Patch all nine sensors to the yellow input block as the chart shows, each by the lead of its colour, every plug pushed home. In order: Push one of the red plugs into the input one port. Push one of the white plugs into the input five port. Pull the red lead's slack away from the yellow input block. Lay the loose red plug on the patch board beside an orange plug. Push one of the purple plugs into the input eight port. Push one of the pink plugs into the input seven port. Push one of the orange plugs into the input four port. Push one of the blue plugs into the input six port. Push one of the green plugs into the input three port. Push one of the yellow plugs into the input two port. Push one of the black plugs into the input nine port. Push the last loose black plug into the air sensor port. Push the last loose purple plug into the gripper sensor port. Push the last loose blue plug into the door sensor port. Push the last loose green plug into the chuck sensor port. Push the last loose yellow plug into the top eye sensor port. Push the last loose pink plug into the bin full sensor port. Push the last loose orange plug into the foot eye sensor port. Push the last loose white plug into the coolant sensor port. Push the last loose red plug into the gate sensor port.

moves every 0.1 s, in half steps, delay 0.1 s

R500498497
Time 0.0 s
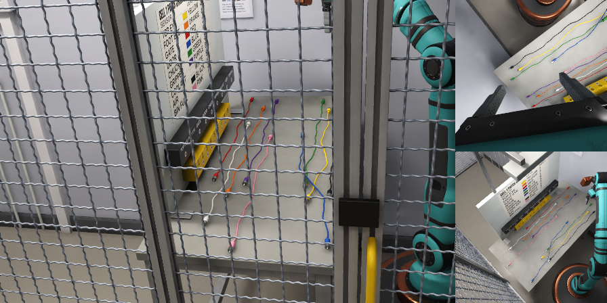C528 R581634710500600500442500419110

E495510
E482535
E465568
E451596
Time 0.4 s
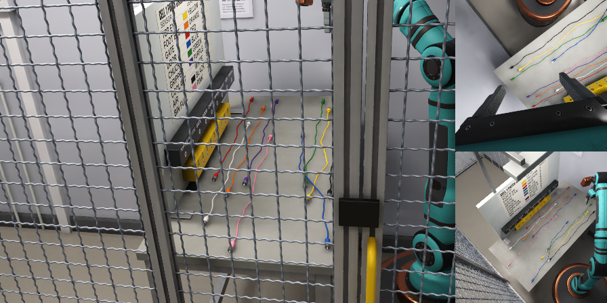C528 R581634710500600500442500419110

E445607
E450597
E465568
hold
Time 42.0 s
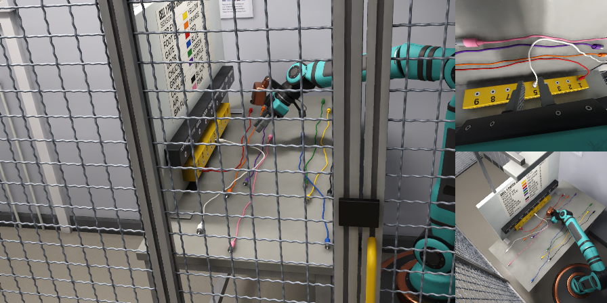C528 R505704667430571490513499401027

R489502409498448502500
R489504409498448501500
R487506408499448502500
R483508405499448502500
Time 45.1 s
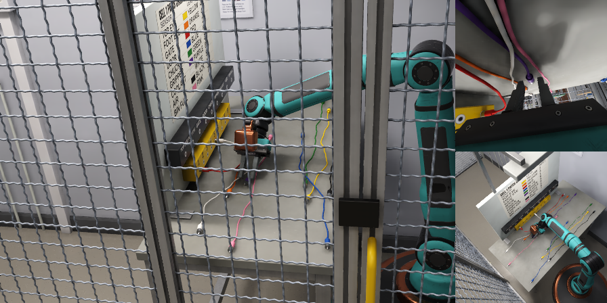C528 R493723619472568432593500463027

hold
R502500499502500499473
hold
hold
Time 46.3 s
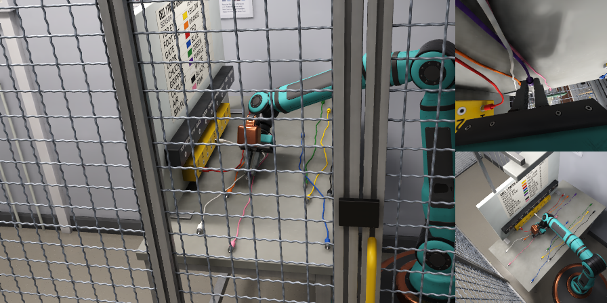C528 R497718619470568433591500459013

R606450519500536500500
R614464528500542500500
R611478541502546499500
R599488554502548499500
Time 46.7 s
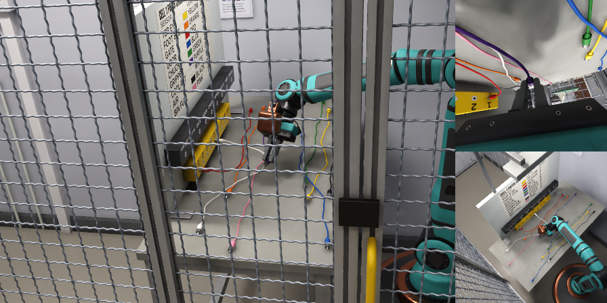C528 R513710622456567440581500441013

R574494572502550499500
R547496586500550500500
R515500604500552500500
R492502617501552498500
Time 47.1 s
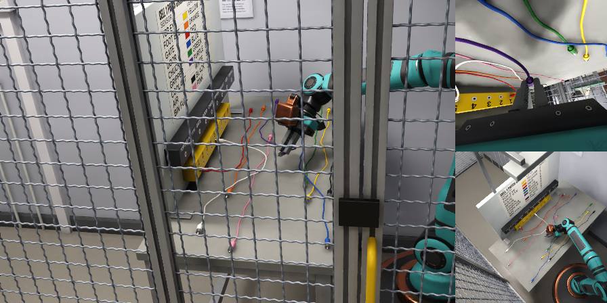C528 R525709636440567456559500419013

R470502629503552500500
R452502635503552499500
R439502640502552501500
R429502639502552501500
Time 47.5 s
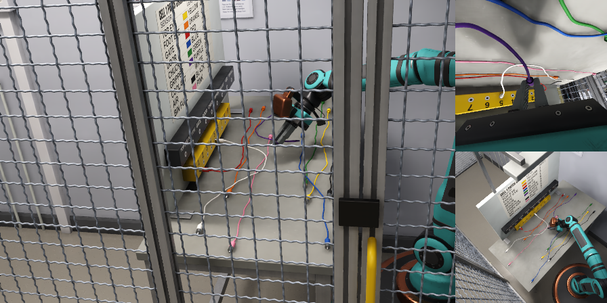C528 R520709654432568472538500407013

R422504638502552501500
R417504636502552501500
R414504633502550500500
R413502629502548500500
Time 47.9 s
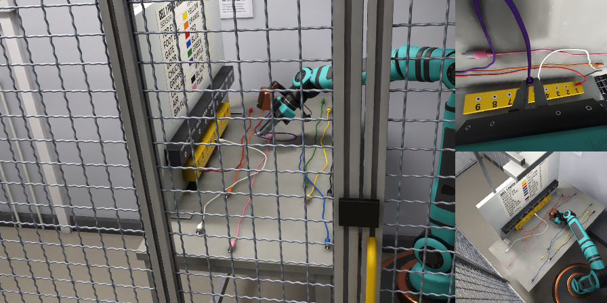C528 R506711679427568495507499400013

R413502622502546500500
R416502614502542500500
R424502597502534502500
R437500578502528502500
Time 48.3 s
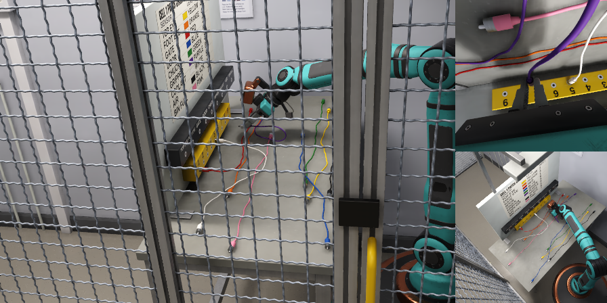C528 R494711695428569510486500401013

R458498550
R477498525
hold
R496498501
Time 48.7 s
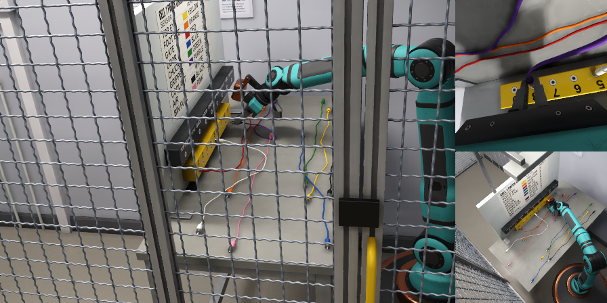C528 R488711704429568518476500403013

hold
hold
hold
hold
hold
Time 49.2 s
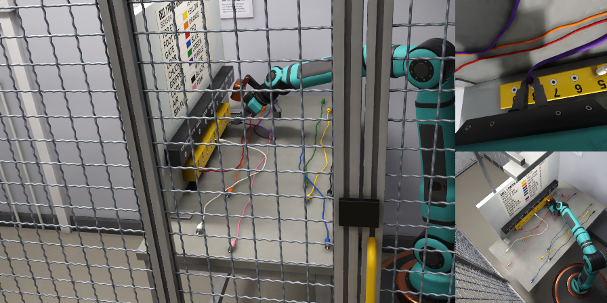C528 R487712704429568518476500403013

hold
hold
R492496500500502500500
R482494502
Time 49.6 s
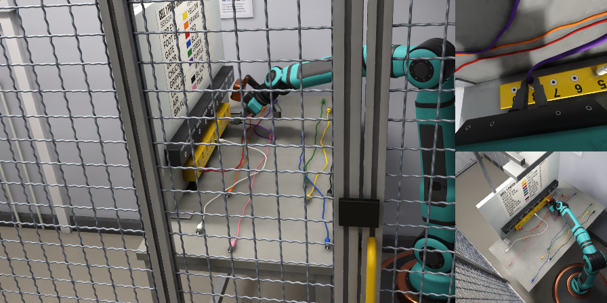C528 R487712704429568518476500403013

R476496504
R476496504
R478498503
R480498503500500502500
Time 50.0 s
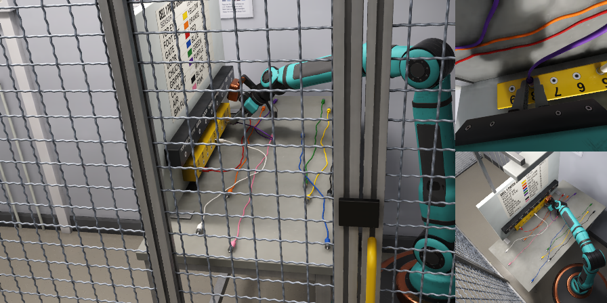C528 R484711705429568518475500403013

R480498503
R478498504
R480500503501500504500
R486498502
